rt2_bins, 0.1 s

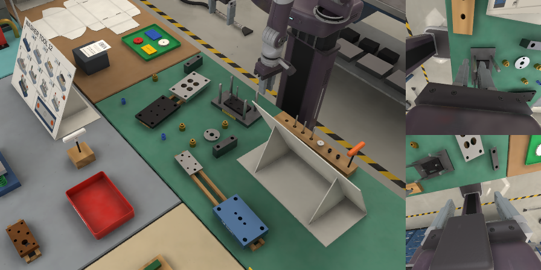R 334 -102 1152, 0 0 -100, 0 -100 0, 94. L 359 189 999, 1 -1 -100, 100 -8 1, 24. Base. Camera 1239 919 1974, -42 -53 -74, -78 62 0

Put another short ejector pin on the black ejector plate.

0 128 128 128 128 128 128 0 122 146 126 128 128 131 191 128 128 128
